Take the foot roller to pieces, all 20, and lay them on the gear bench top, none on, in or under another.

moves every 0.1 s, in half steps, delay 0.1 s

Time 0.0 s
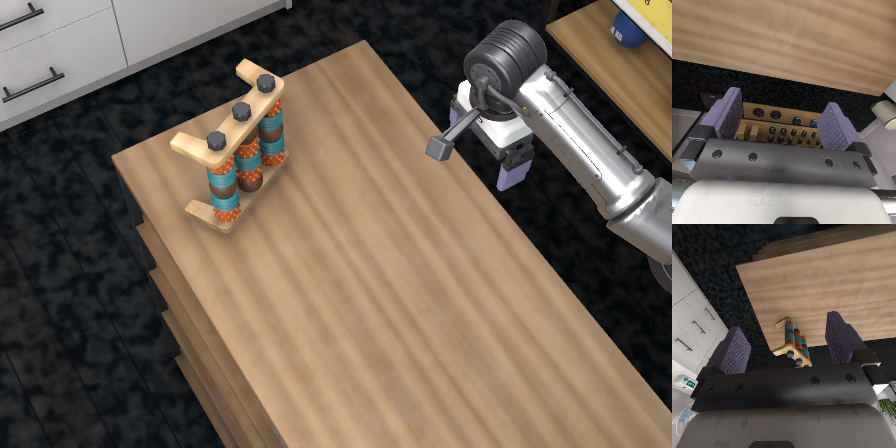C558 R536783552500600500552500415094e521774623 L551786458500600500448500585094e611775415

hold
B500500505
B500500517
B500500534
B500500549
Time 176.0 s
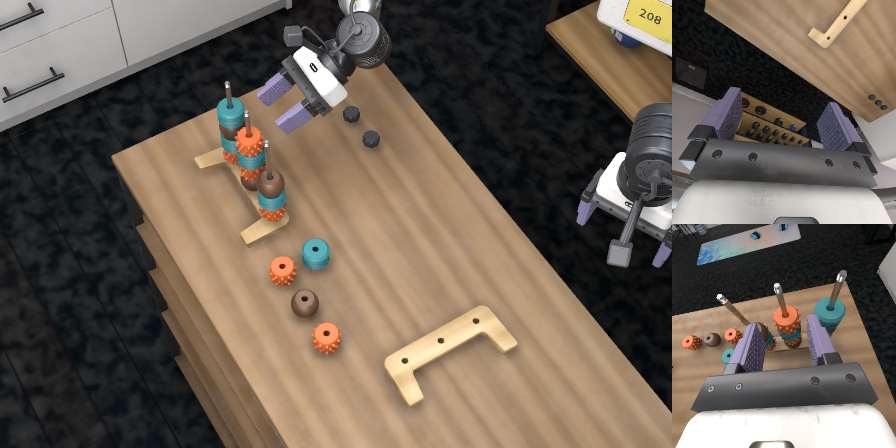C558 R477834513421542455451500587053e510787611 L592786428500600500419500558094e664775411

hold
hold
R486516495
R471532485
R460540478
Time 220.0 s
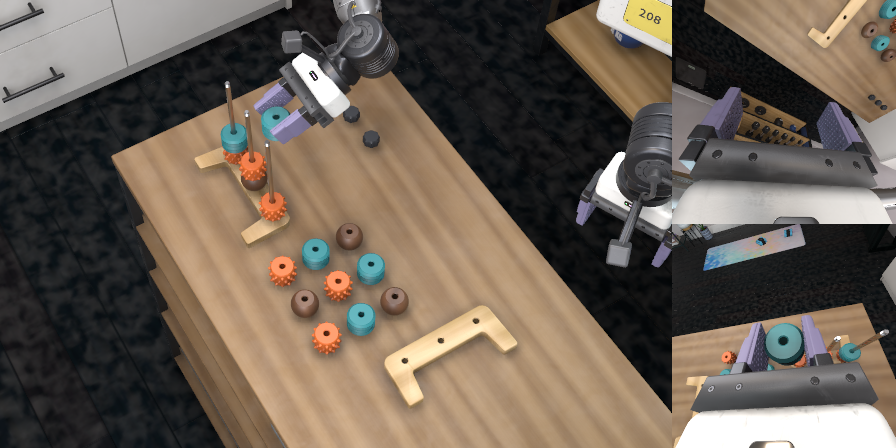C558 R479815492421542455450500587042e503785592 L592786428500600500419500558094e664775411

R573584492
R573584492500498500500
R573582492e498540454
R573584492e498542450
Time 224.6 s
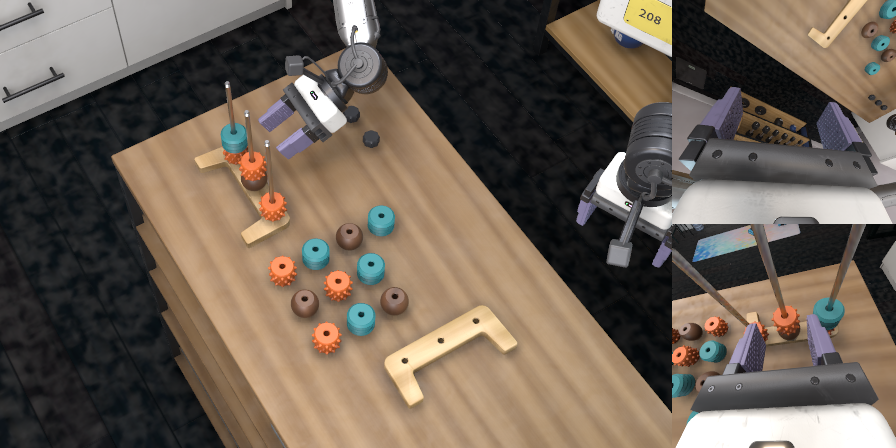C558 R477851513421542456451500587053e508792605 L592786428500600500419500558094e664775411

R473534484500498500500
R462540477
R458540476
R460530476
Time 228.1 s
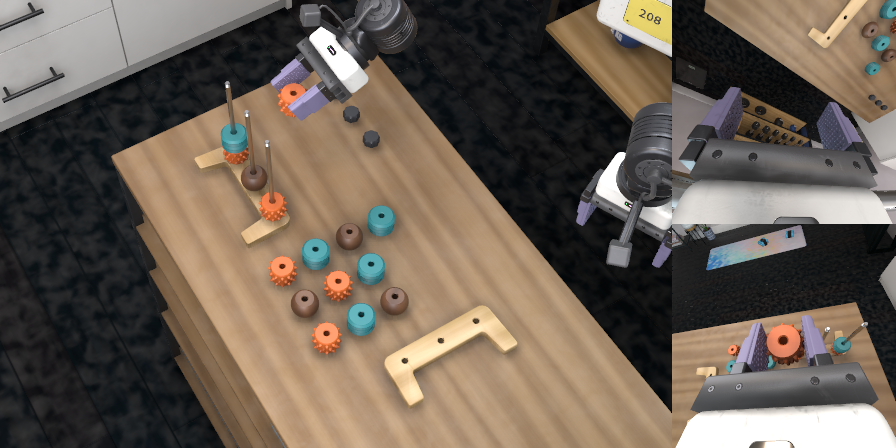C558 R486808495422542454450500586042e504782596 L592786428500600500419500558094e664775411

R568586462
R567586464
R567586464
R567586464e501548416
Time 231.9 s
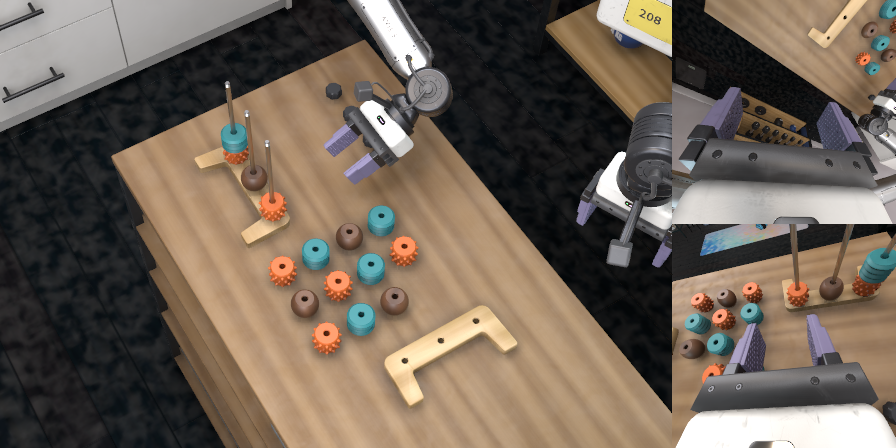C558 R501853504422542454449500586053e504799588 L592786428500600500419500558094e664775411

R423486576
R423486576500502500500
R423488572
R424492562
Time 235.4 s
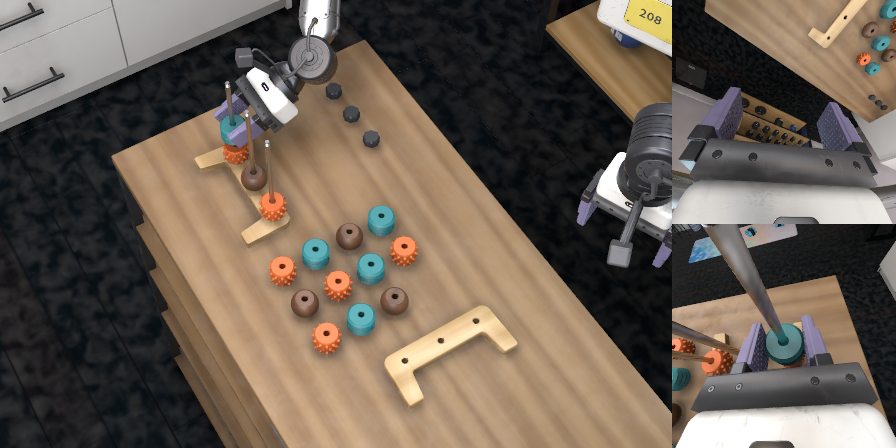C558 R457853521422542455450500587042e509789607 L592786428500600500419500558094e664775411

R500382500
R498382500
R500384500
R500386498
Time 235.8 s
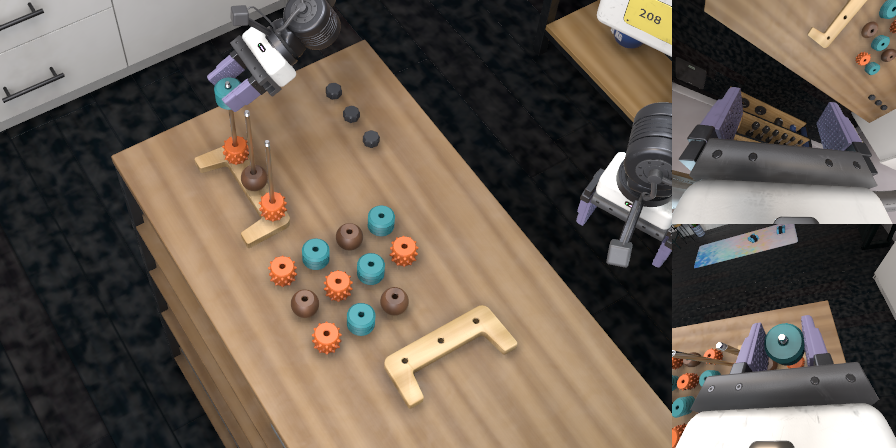C558 R457829521422542455450500587042e512784616 L592786428500600500419500558094e664775411

R507398495
R517422485
R541470467
R563514449
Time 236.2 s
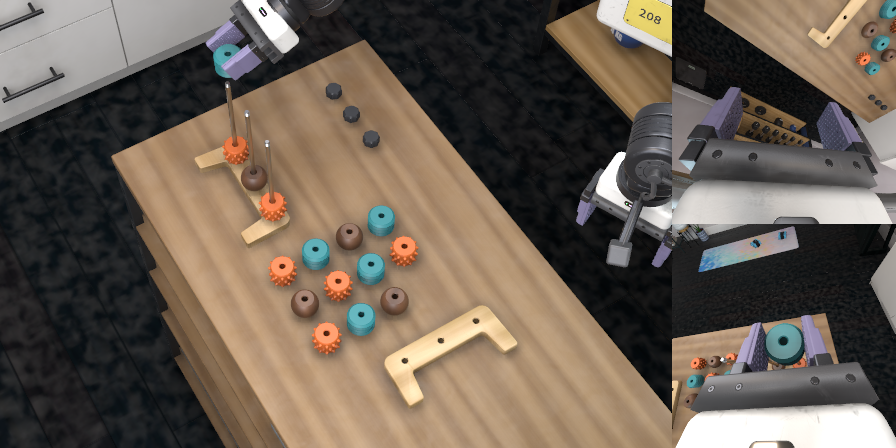C558 R459810519422542455450500587042e514781619 L592786428500600500419500558094e664775411

R576544438
R580552435e468510435 Le500500502
R582556435
R580552435
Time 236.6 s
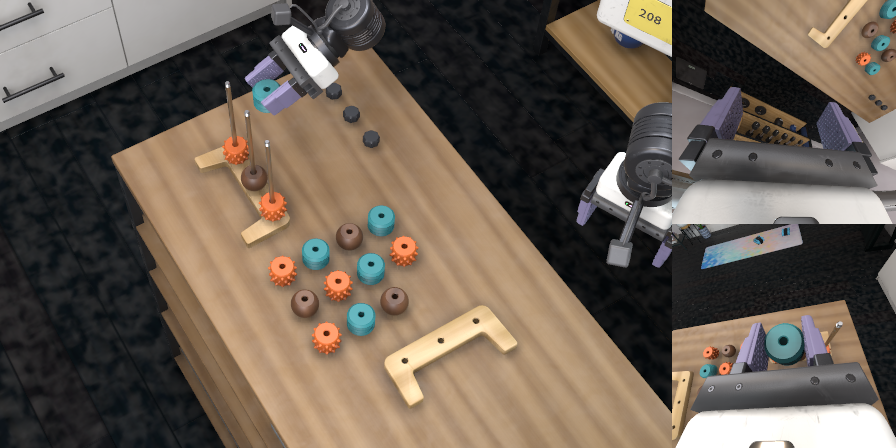C558 R475818506421542455450500587042e509783609 L592786428500600500419500558094e664775411

R580556435
R580554435500498500500
R582554435
R582554437e487534394
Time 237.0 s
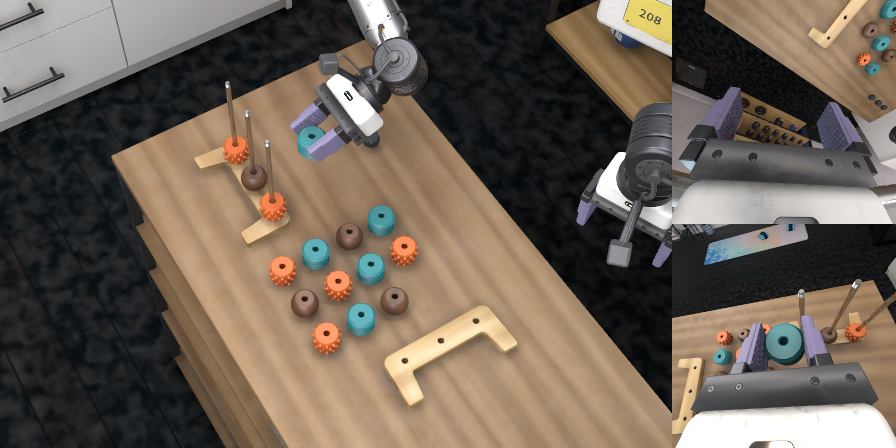C558 R492830493422542454449500586042e503788591 L592786428500600500419500558094e664775411

R582554437e494534389
R580554435
R582556435
R582554435
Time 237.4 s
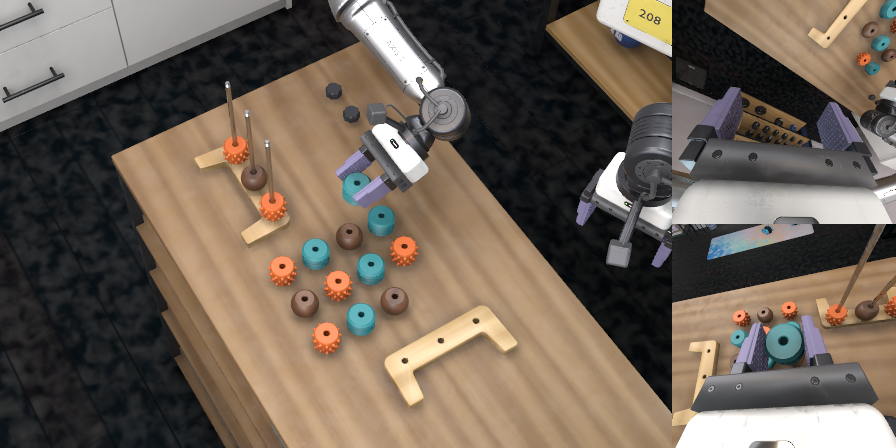C558 R509841479422542454449500586042e502796568 L592786428500600500419500558094e664775411

R582554437
R580554437
R576560440500498500500
R569570446
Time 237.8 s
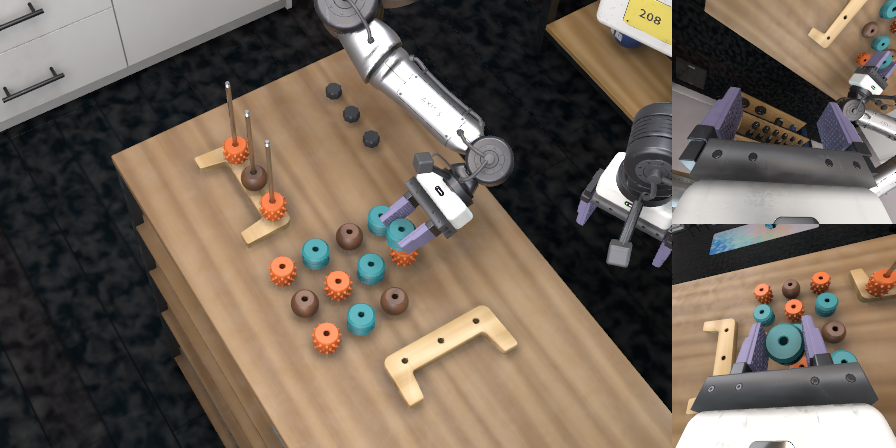C558 R526853466422542454449500586042e507808546 L592786428500600500419500558094e664775411

R550582460e543550442
R530586477e537544463
R511568491
R504544500
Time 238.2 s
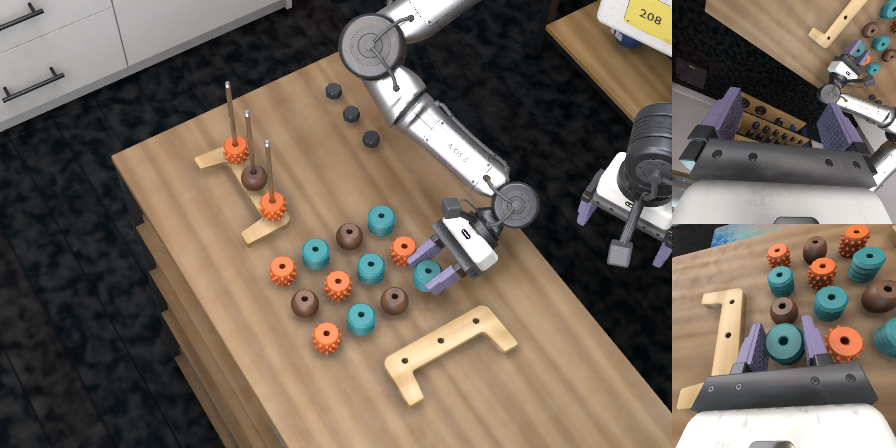C558 R535870458422542454449500586042e517819533 L592786428500600500419500558094e664775411

R500522502
hold
hold
R498500500500500500514
R498500500500500500511
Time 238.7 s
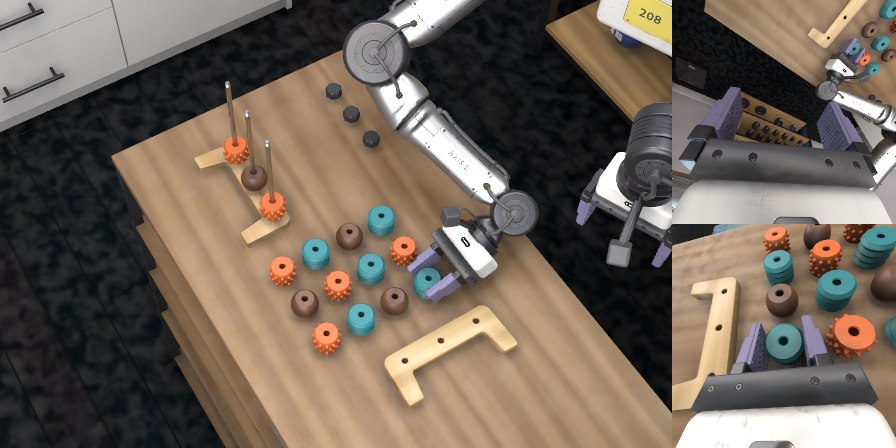C558 R535873458422542453449500586042e518822533 L592786428500600500419500558094e664775411

hold
hold
R500500500
hold
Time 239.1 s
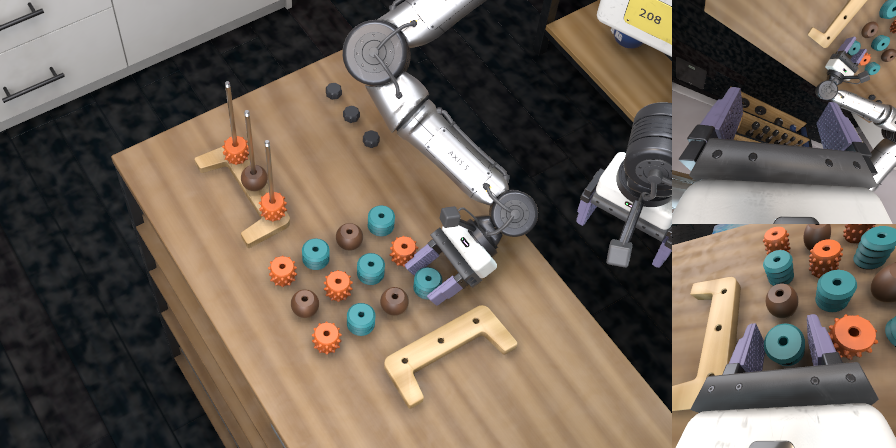C558 R535874458422542453449500586053e518822533 L592786428500600500419500558094e664775411

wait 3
R506476505
R513452509
R513432515
R504430522
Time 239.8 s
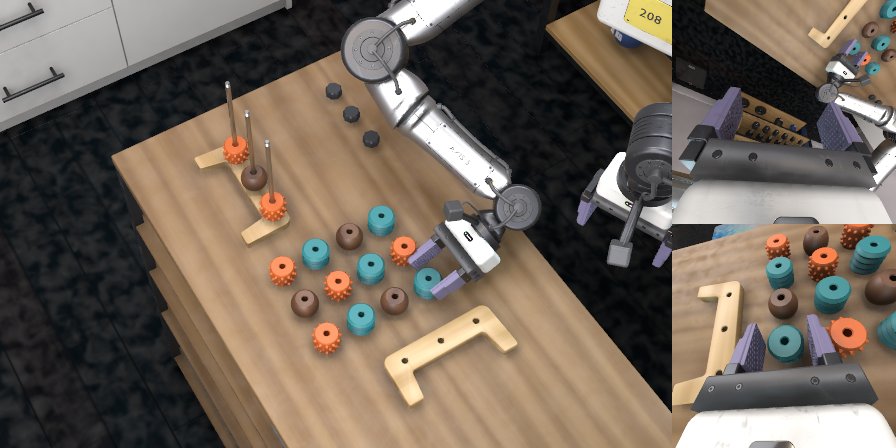C558 R537869459422542453449500586053e517820533 L592786428500600500419500558094e664775411

R477448538
R447474554
R426490564500502500500e459466581
R420496567e462464589
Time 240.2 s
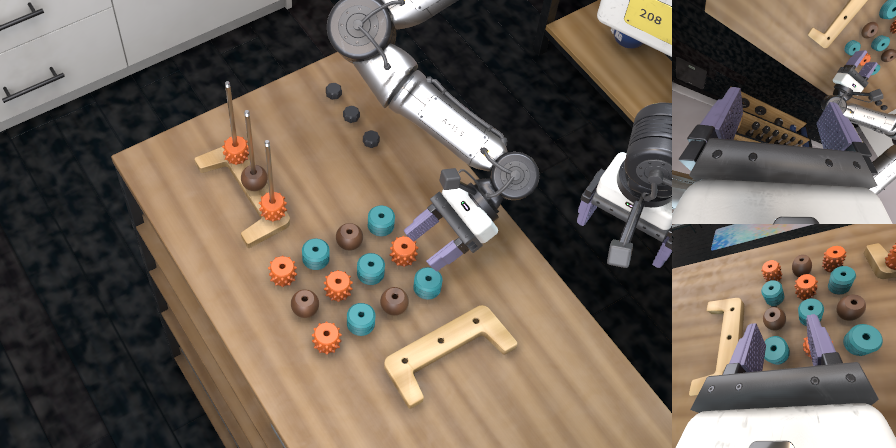C558 R533858467422542453448500586053e511814541 L592786427500600500419500558094e664775411

R420498567e467466596
R420498567e475466598
R420498567e481466597
R420498567e488464595
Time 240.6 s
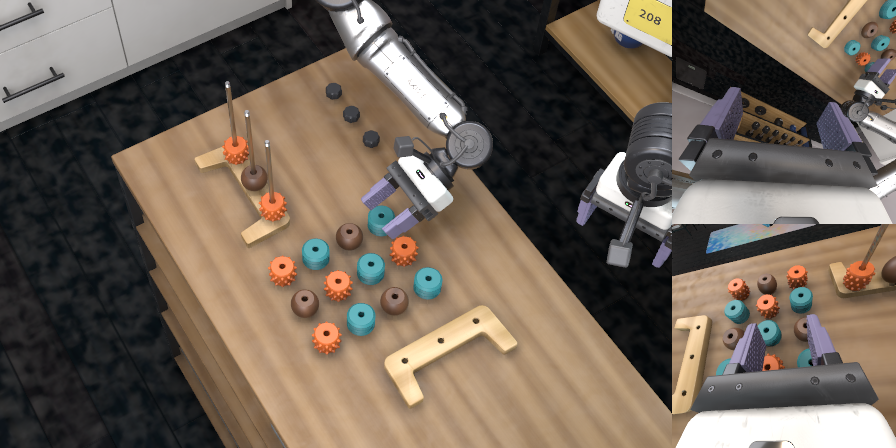C558 R516857481422542454449500586053e504807561 L592786428500600500419500558094e664775411

R420498567500502500500
R420498565
R423502553
R426506538
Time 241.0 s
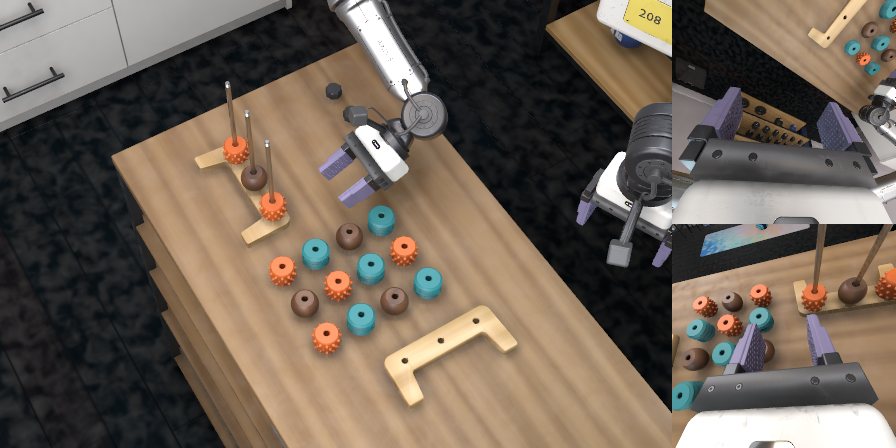C558 R499857495422542454450500587053e503800581 L592786428500600500419500558094e664775411

R440512517
R458514500
R478510494
R492504495
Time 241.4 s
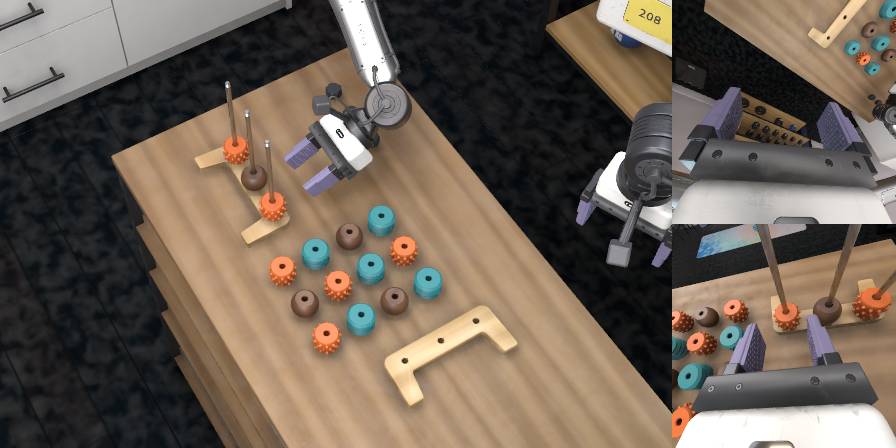C558 R486859500422542454450500586053e504797588 L592786428500600500419500558094e664775411

R498500500
R498500500
hold
hold
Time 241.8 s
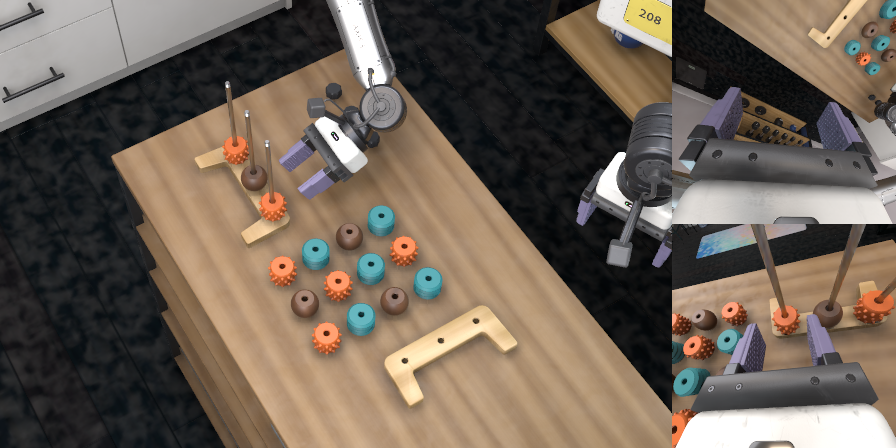C558 R485859499422542454450500587053e504797588 L592786428500600500419500558094e664775411

hold
R489516493
R473534486
R462542477
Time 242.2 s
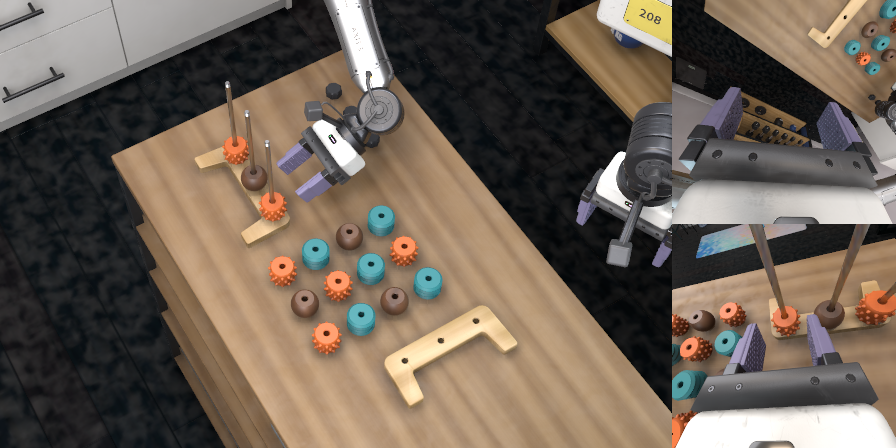C558 R483862498422542454450500586053e503798587 L592786428500600500419500558094e664775411

R458538474
R460528476500502500500
R468518481e498506472
R481508490e497498484
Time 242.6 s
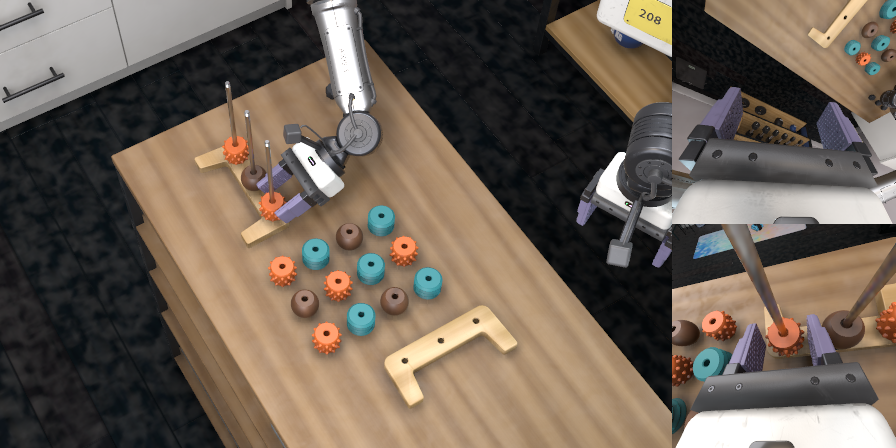C558 R475869493421542455451500587053e503802580 L592786428500600500419500558094e664775411

hold
R500500502
R502500500502500500475
R500500500
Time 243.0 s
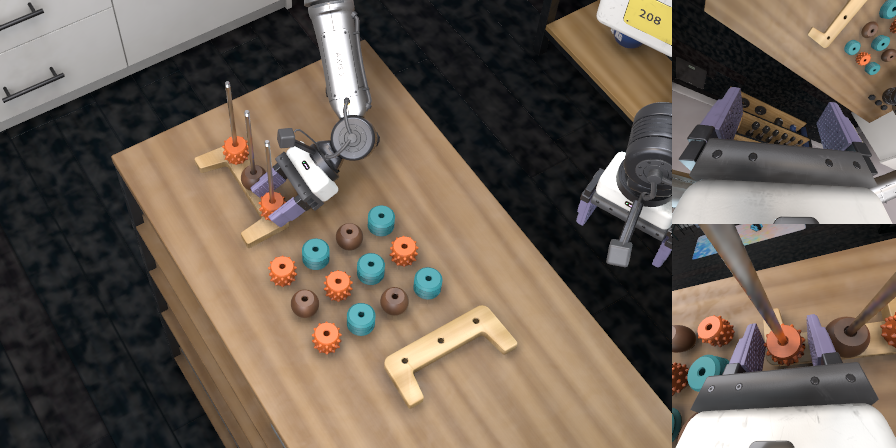C558 R473870492421542455451500587053e503801578 L592786428500600500419500558094e664775411

R500500500500500500500
hold
hold
hold
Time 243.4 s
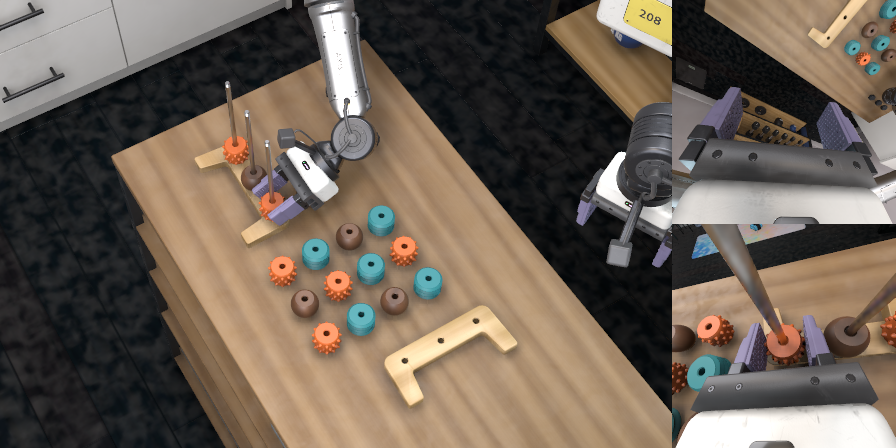C558 R473870492421542455451500587042e503801578 L592786428500600500419500558094e664775411

hold
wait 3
R500472500
R500442500
R498414500
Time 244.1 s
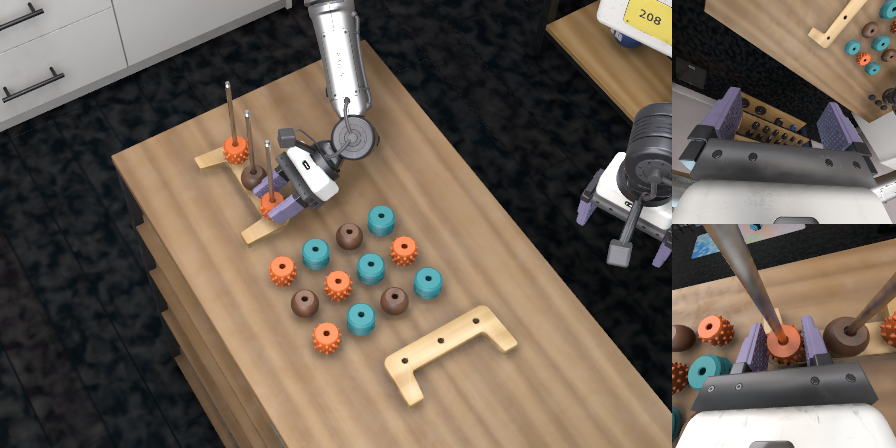C558 R473868492421542455451500587042e503801579 L592786428500600500419500558094e664775411

R498398498
R500388498
R500388500
R498390500e501458530
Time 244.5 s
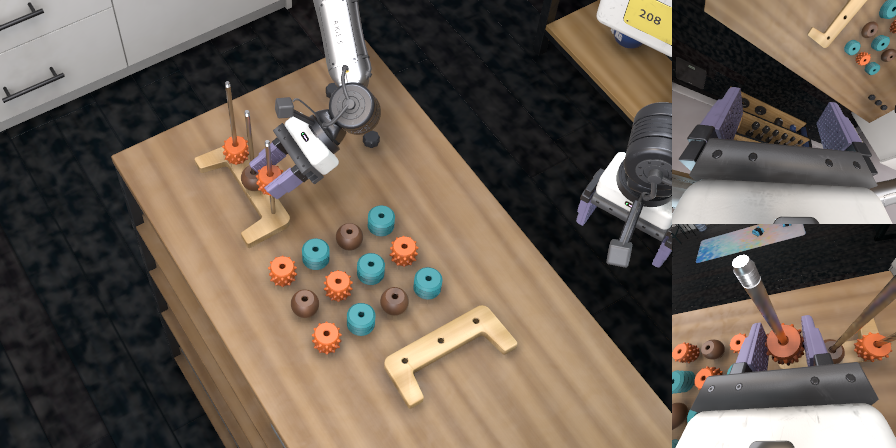C558 R473847492421542455451500587042e502792586 L592786428500600500419500558094e664775411

R498388500e502458522
R500390498e502462520
R504398500e502468518
R518430500
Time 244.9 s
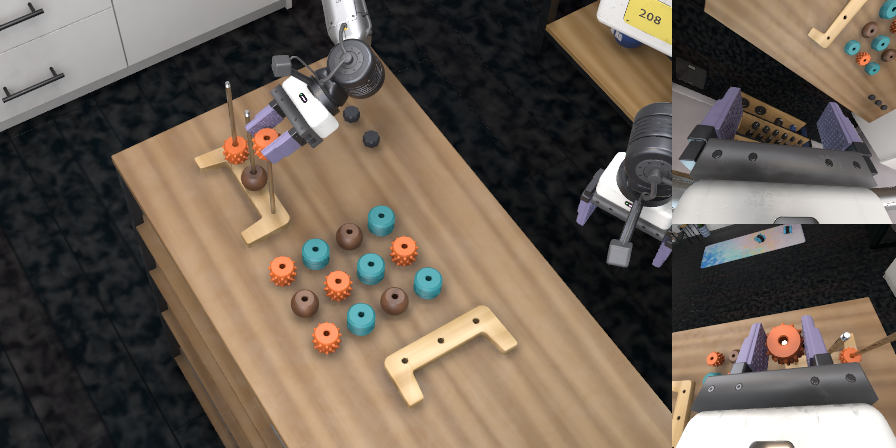C558 R473824492421542455451500587042e503784592 L592786428500600500419500558094e664775411

R534470503
R558518503
R576552503500498500500
R584568503
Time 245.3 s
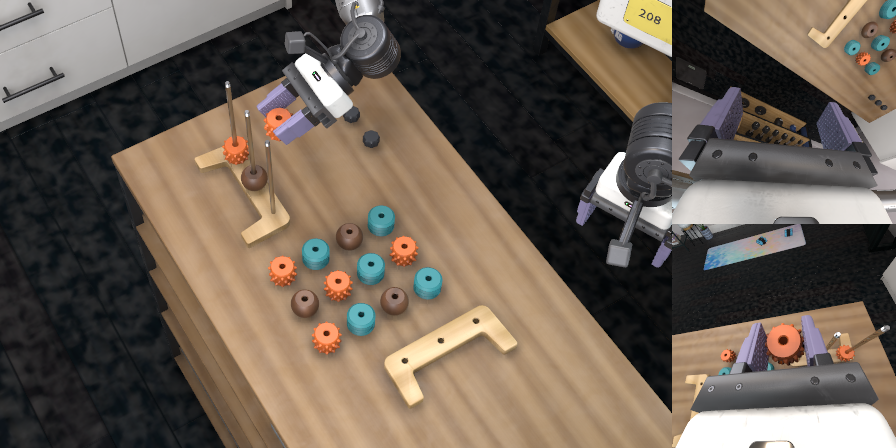C558 R480816493421542455451500587042e503782593 L592786428500600500419500558094e664775411

R584572505
R584572505
R584572505
R586572506500498500500
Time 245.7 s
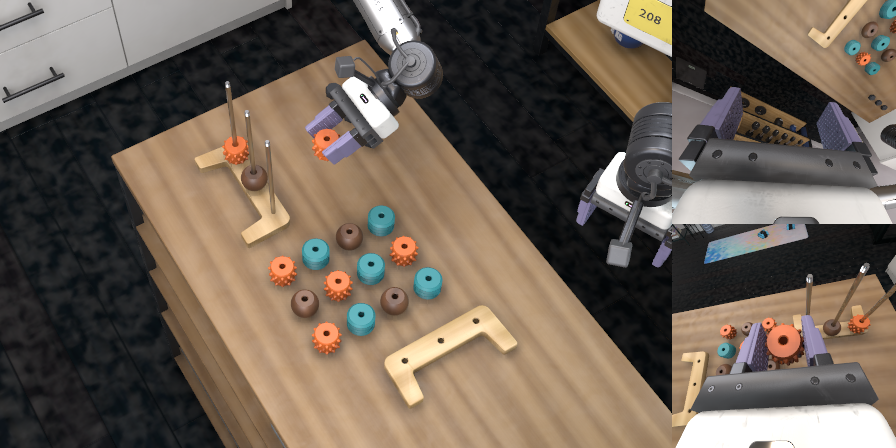C558 R498831494422542455450500587042e502788586 L592786428500600500419500558094e664775411

R586572506e499544442
R586572506
R582572503
R578580503
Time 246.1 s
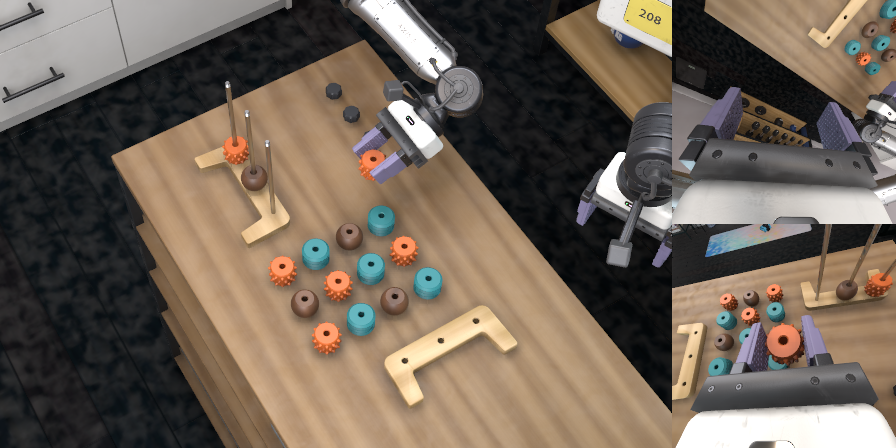C558 R516846495422542454449500586042e502798574 L592786428500600500419500558094e664775411

R568586504
R546590504
R524586502e521550472
R508566501e514530483
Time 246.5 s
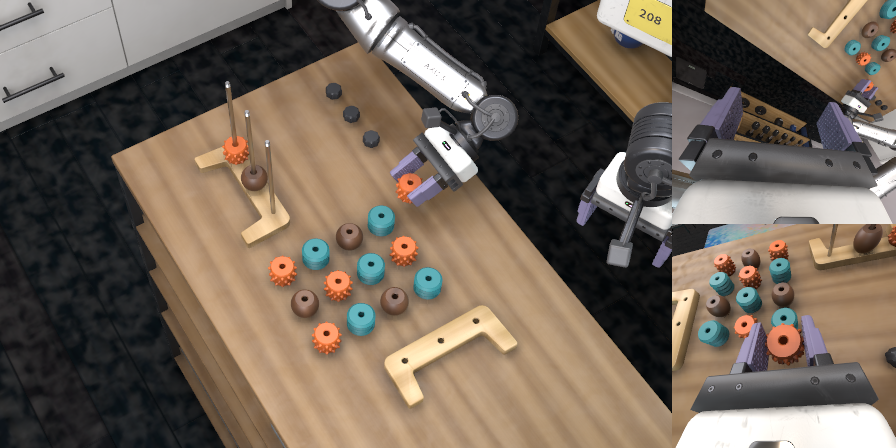C558 R530864496422542454449500586042e506813563 L592786428500600500419500558094e664775411

R502540500e509518491
R500520500
hold
hold
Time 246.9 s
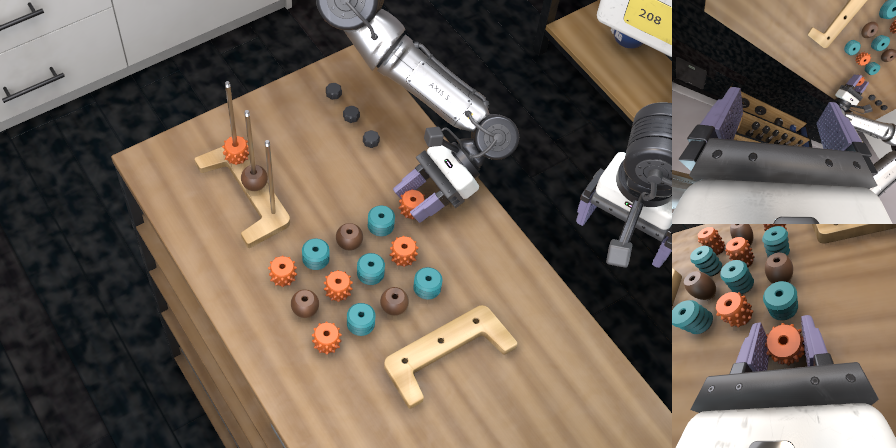C558 R531874496422542454449500586042e508818560 L592786428500600500419500558094e664775411

R500502500500500500514
R500502500500500500511
hold
hold
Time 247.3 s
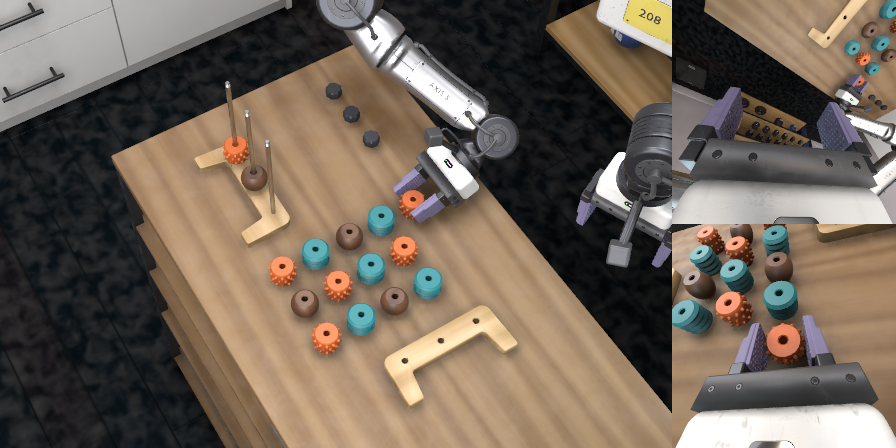C558 R531874496422542454449500586049e508818560 L592786428500600500419500558094e664775411

hold
hold
hold
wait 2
R506474505
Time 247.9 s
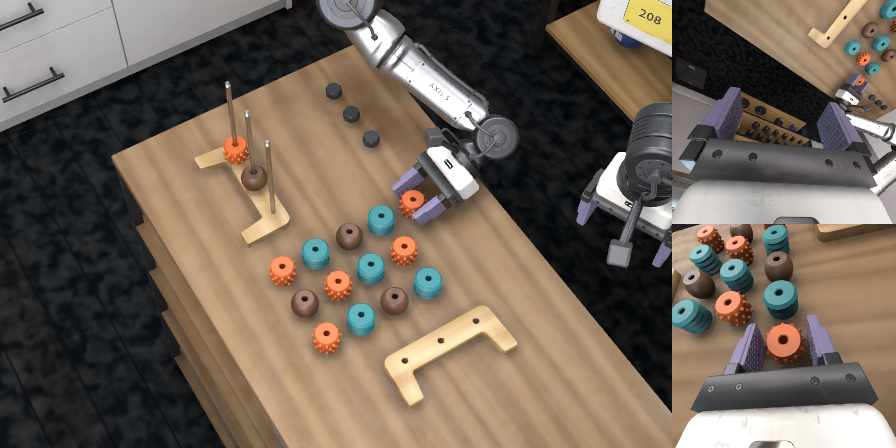C558 R531874496422542454449500586053e508818560 L592786428500600500419500558094e664775411

R513448509
R511430515
R496430520
R462450525
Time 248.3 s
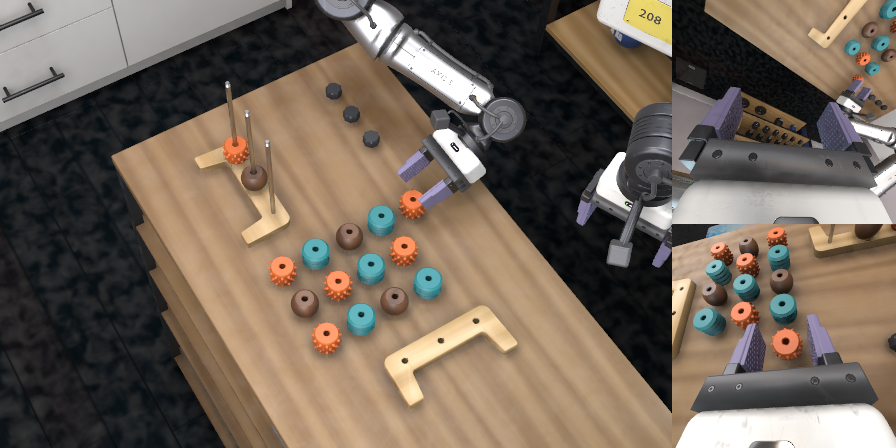C558 R533863498422542454449500586053e507815562 L592786428500600500419500558094e664775411

R425474530e481444577
R403490534e486440591
R399496535e494444592
R399498535
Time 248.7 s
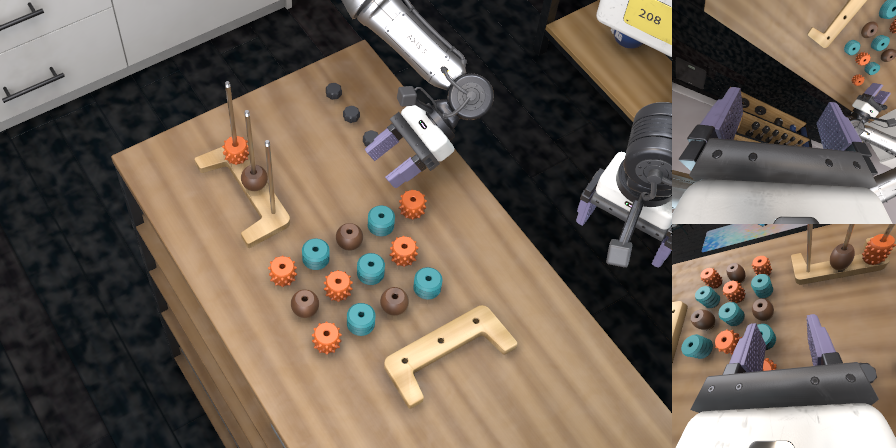C558 R517858504422542454449500586053e503804577 L592786428500600500419500558094e664775411

R399498535500502500500
R396496537
R397496535
R403500526
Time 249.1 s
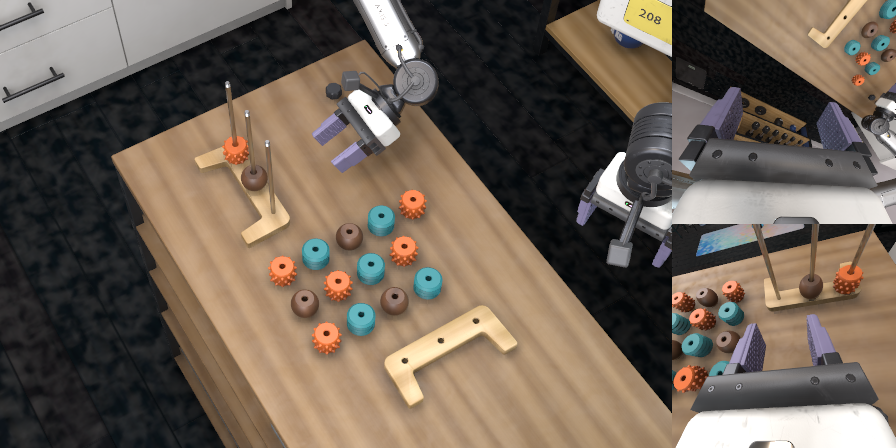C558 R495857512421542455450500587053e505795594 L592786428500600500419500558094e664775411

R412508514
R434512500
R455512492500502500500
R477508492
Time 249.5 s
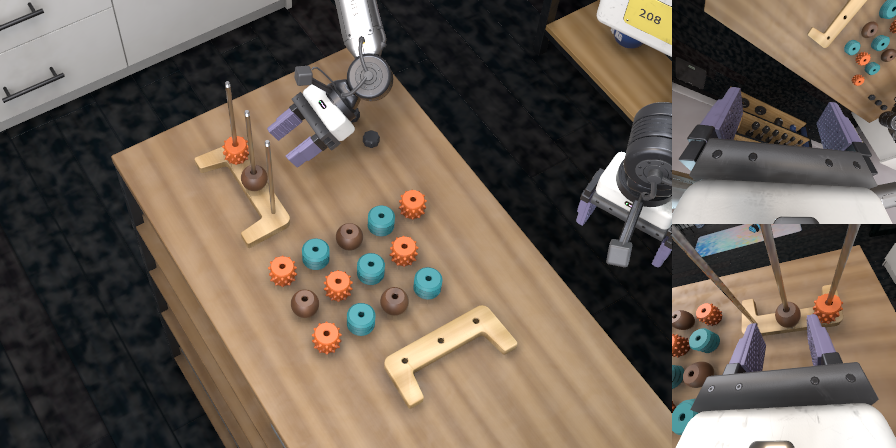C558 R479859514421542455450500587053e506792601 L592786428500600500419500558094e664775411

R490504497
hold
hold
hold
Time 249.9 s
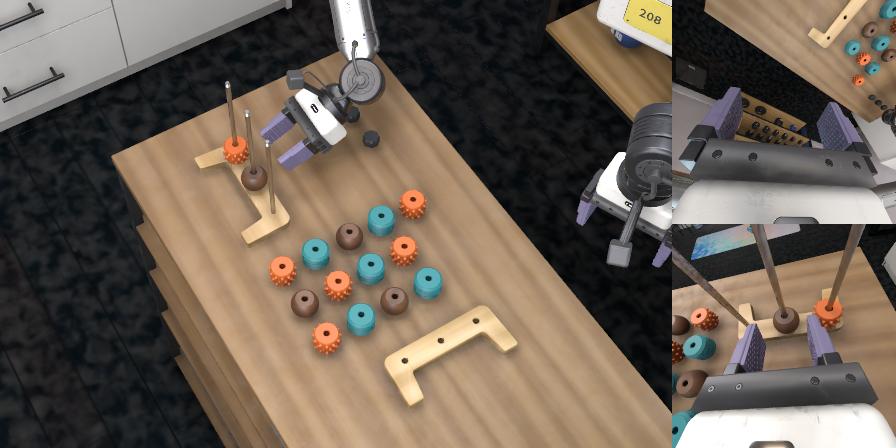C558 R477859513421542455451500587053e506792600 L592786428500600500419500558094e664775411

R500500498
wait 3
R489518493
R473534486
R462542477e490514459
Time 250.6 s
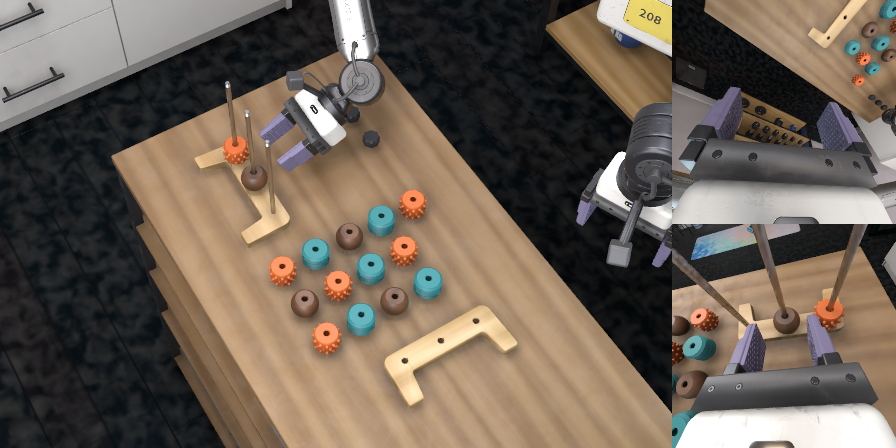C558 R476861513421542455451500587053e506793599 L592786428500600500419500558094e664775411

R458538474500498500500e490512455
R460528476
R467518483
R483508490
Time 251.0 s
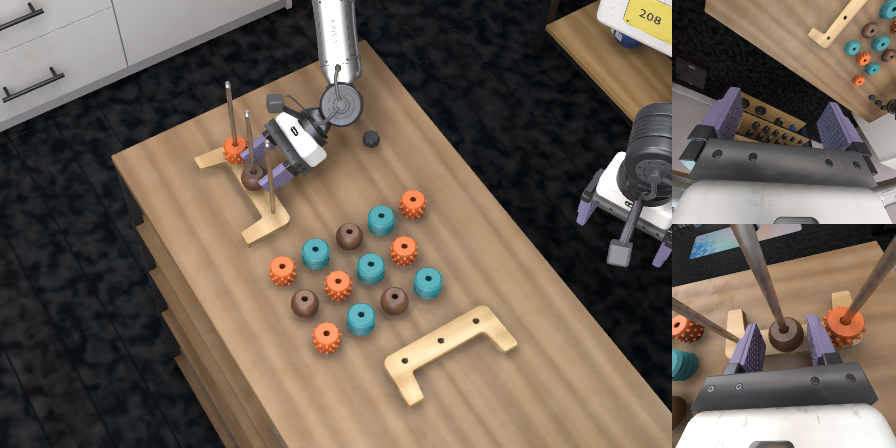C558 R467869508421542455450500587053e504796591 L592786428500600500419500558094e664775411

R494502497
R500500500
R500500500500500500475
hold
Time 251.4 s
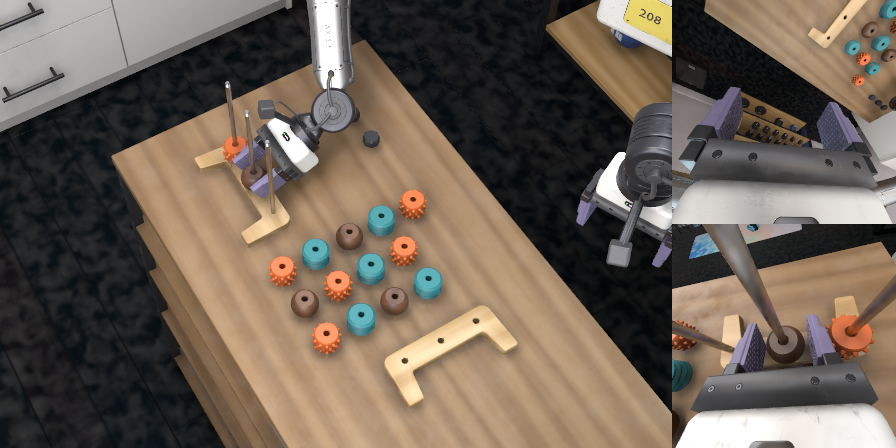C558 R465870507421542455450500587053e504796589 L592786428500600500419500558094e664775411

hold
hold
hold
hold
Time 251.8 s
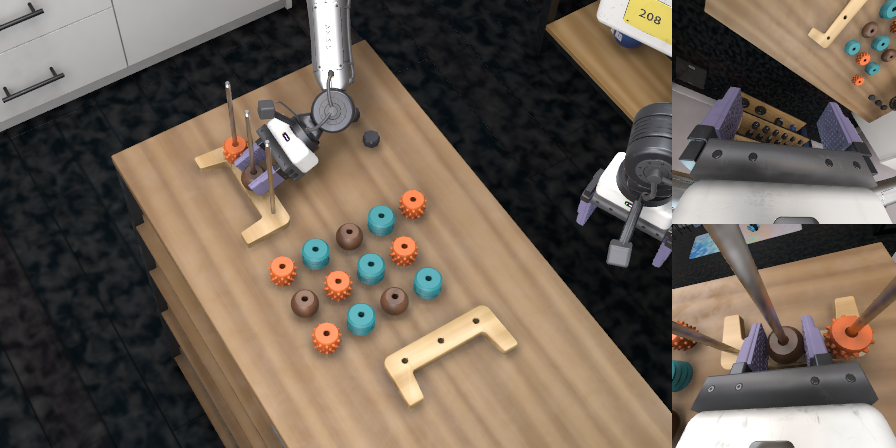C558 R465870507421542455450500587041e504796589 L592786428500600500419500558094e664775411

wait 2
R500472500
R500442500
R498410500
R498394500
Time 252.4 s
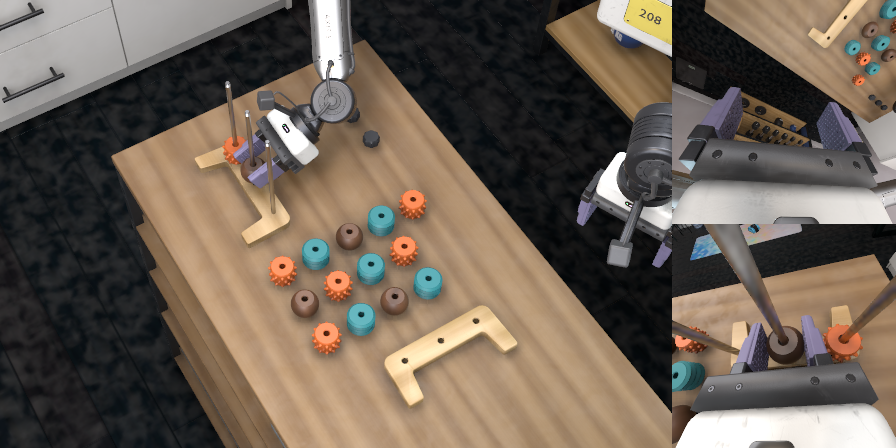C558 R465862507422542455450500587041e504794592 L592786428500600500419500558094e664775411

R500386500
R500386500
R500386500
R500384500
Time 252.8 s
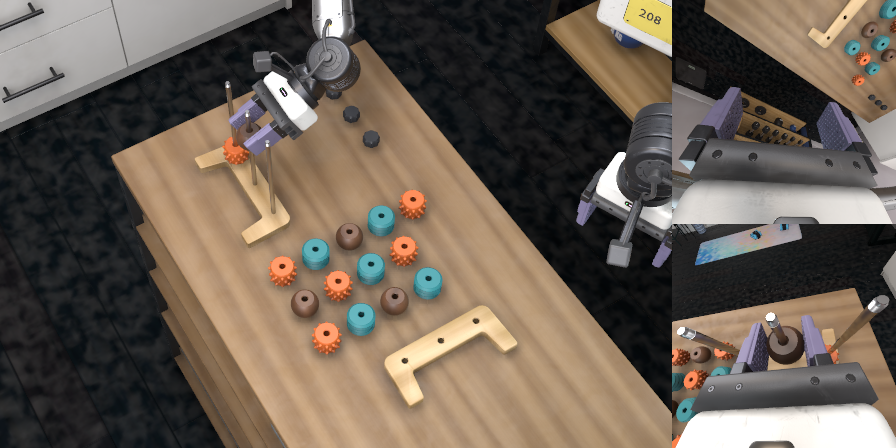C558 R465838507422542455450500587041e506786601 L592786428500600500419500558094e664775411

R500390500
R504400496
R525434490
R548478484
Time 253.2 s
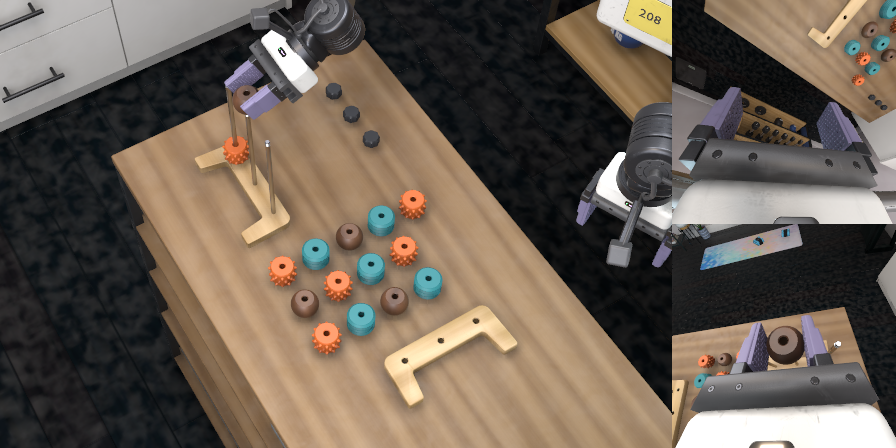C558 R466816506422542455450500587041e508782607 L592786428500600500419500558094e664775411

R570520476e487498471
R585548469e482504454
R591558466e479510438
R593562468e480518430
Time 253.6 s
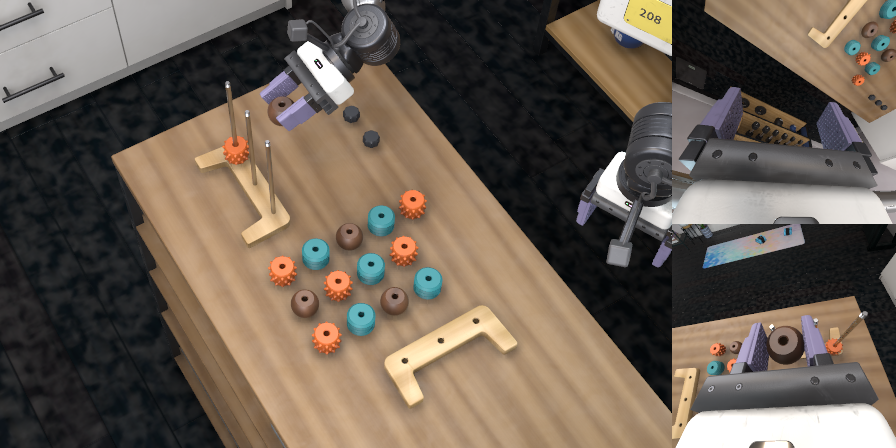C558 R481821501421542455450500587041e506782602 L592786428500600500419500558094e664775411

R593560470e481520424
R591560468e483528414
R591560468e486532408
R593560468500498500500
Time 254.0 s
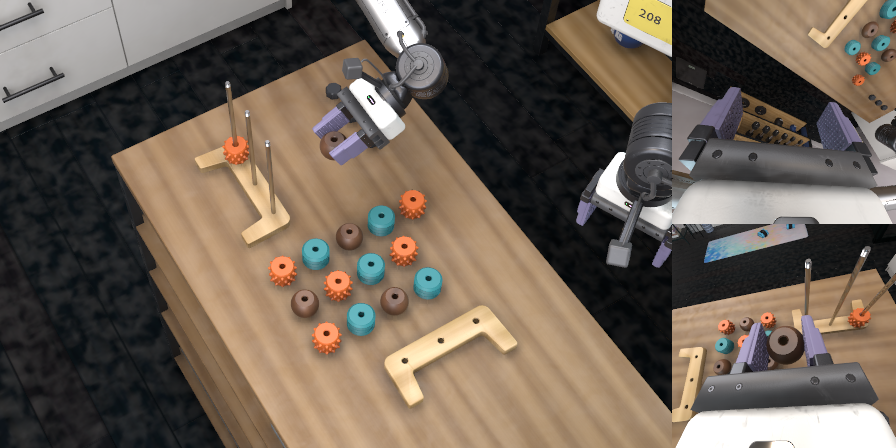C558 R501833494421542455450500587041e502786586 L592786428500600500419500558094e664775411

R591560468
R591560468
R591560468
R591562468e525562398
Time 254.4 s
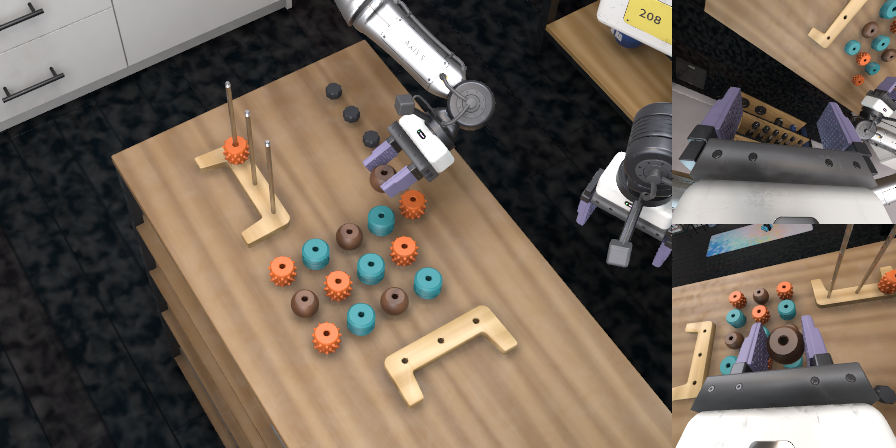C558 R520846488422542454449500586041e502796566 L592786428500600500419500558094e664775411

R587568472e532566406
R577574475500498498500e539566421
R554586483
R531586491
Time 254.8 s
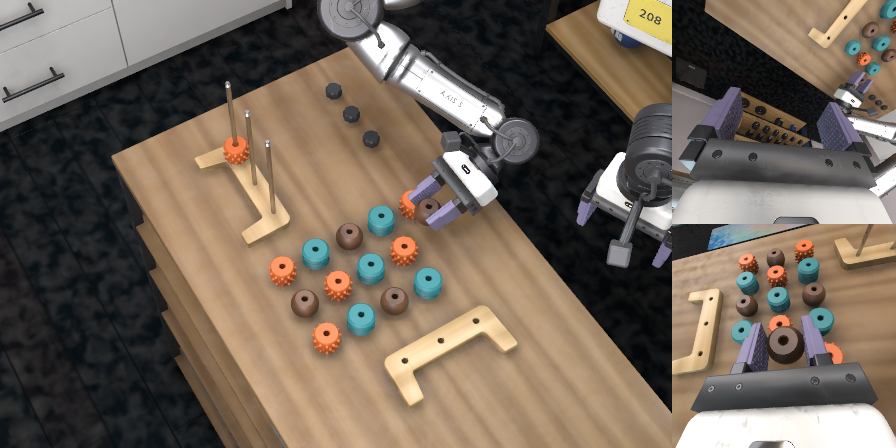C558 R537861482422542453449500586041e508810546 L592786428500600500419500558094e664775411

R512568497
R504542500
R498520500500500500500
hold
